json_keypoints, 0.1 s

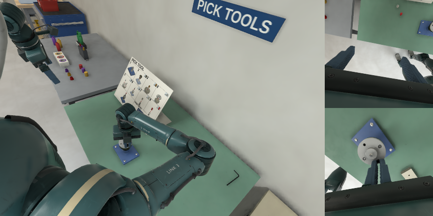R 393 -81 103, 0 0 -100, 54 -84 0, 7. L 404 254 379, 30 2 -95, -54 -82 -19, 110. Base. Camera 29 -320 747, 71 20 -68, 37 -92 11
{"right": {"points": [392.7, -80.9, 223.1, 385.2, -69.2, 103.2, 400.0, -91.9, 103.1]}, "left": {"points": [368.1, 251.5, 493.9, 368.9, 200.8, 367.2, 438.7, 307.7, 391.5]}, "base": [0.0, 0.0, 0.000]}

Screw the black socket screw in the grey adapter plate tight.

{"right": {"points": [393.3, -81.5, 223.1, 379.8, -64.9, 103.2, 406.5, -97.5, 103.1]}, "left": {"points": [368.1, 251.5, 493.9, 368.9, 200.8, 367.2, 438.7, 307.8, 391.6]}, "base": [0.0, 0.2, 0.000]}
